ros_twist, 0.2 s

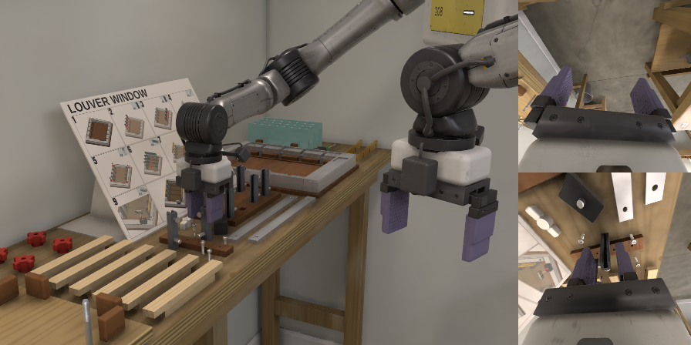R 522 -61 64, 0 0 -100, -77 63 0, 35. L 267 403 199, 0 0 -100, -58 82 0, 94. Base. Camera 527 1003 453, -10 -95 -28, -99 10 0

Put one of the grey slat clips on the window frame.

right_twist: {linear: {x: 0.000, y: 0.002, z: -0.023}, angular: {x: 0.00, y: 0.00, z: 0.00}}
right_gripper: {position: 0.035}
left_twist: {linear: {x: 0.000, y: 0.000, z: 0.000}, angular: {x: 0.00, y: 0.00, z: 0.00}}
left_gripper: {position: 0.094}
cmd_vel: {linear: {x: 0.000, y: 0.000}, angular: {z: 0.00}}
